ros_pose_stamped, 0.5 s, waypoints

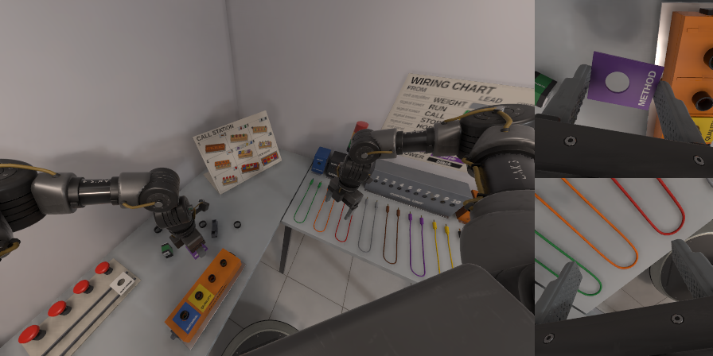R 452 -410 871, -1 0 -100, -97 -25 1, 89. L 458 128 857, 1 0 -100, -87 -49 -1, 63. Base. Camera 128 -24 1461, 67 -20 -71, -29 -96 0
right_pose: {position: {x: 0.4515, y: -0.4102, z: 0.8712}, orientation: {x: 0.792, y: -0.611, z: -0.002, w: 0.002}}
right_gripper: {position: 0.0895}
left_pose: {position: {x: 0.4581, y: 0.1285, z: 0.8573}, orientation: {x: -0.864, y: 0.503, z: -0.004, w: 0.001}}
left_gripper: {position: 0.0629}
base: {forward: 0.0000, left: 0.0000, turn_left: 0.000}

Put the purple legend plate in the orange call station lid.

right_pose: {position: {x: 0.4515, y: -0.4098, z: 0.8714}, orientation: {x: 0.792, y: -0.611, z: -0.001, w: 0.002}}
left_pose: {position: {x: 0.3956, y: 0.0520, z: 0.8537}, orientation: {x: -0.909, y: 0.417, z: -0.003, w: 0.004}}
left_gripper: {position: 0.0532}
base: {forward: 0.0001, left: 0.0000, turn_left: 0.000}
